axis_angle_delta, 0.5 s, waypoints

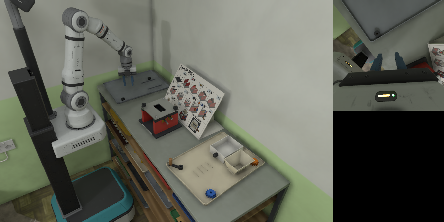R 426 95 162, 0 -1 -100, 89 -45 0, 37. Base. Camera -183 -1237 1018, 45 66 -60, 83 -56 0

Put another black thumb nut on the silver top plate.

position: -2.1 6.3 -6.5; rotation: 0.01 -0.01 1.00 18.0
